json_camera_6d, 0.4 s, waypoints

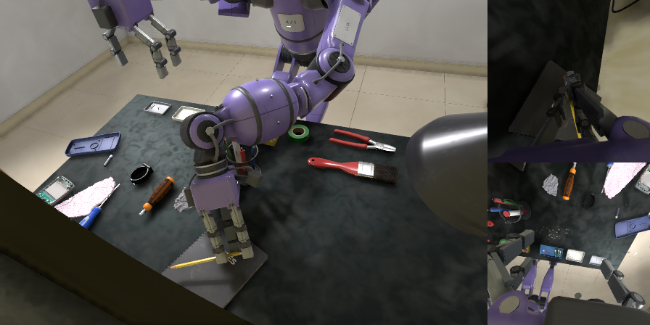R -228 -224 656, 12 67 73, -91 -22 35, 128. L -20 177 571, 23 95 21, -3 22 -98, 7. Camera 592, -12 -67 -73
{"right": {"position": [-0.228, -0.224, 0.656], "rotation": [-0.401, 0.708, -0.582, -0.908, -0.225, 0.353], "gripper": 0.128}, "left": {"position": [-0.020, 0.177, 0.571], "rotation": [0.972, -0.221, -0.080, -0.030, 0.220, -0.975], "gripper": 0.007}}

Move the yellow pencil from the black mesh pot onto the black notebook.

{"right": {"position": [-0.228, -0.224, 0.656], "rotation": [-0.401, 0.708, -0.582, -0.908, -0.224, 0.353], "gripper": 0.128}, "left": {"position": [-0.018, 0.190, 0.581], "rotation": [0.972, -0.225, -0.073, -0.023, 0.217, -0.976], "gripper": 0.017}}
